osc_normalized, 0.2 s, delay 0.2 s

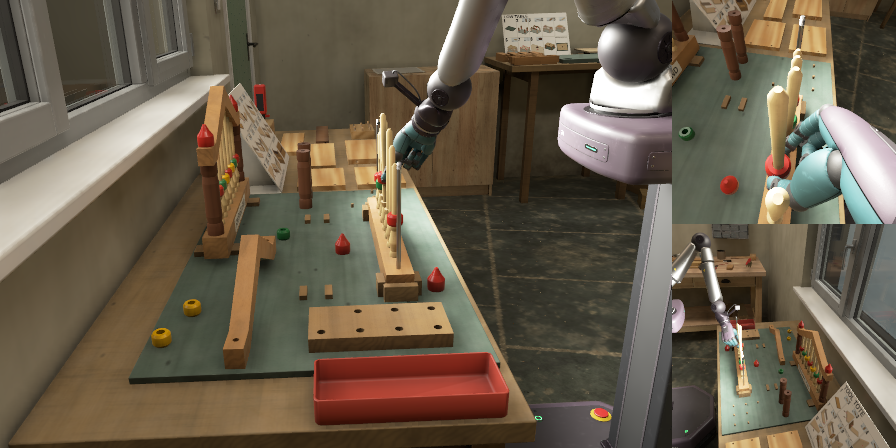R 452 -170 179, 51 1 -86, -18 -98 -12, 13, tips 14 27 124, 15 64 125, 6 45 63, -10 42 57, -22 42 51. Base. Camera 583 987 510, -2 -94 -35, -100 3 -3

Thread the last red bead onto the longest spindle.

[0.000, 0.001, -0.018, 0.000, 0.000, 0.000, 1.00, -0.001, -0.011, 0.001, -0.004, 0.016, 0.004, 0.000, 0.000, -0.006, 0.000, 0.000, 0.000, 0.000, 0.000, 0.000, 0.000, 0.000, 0.000]
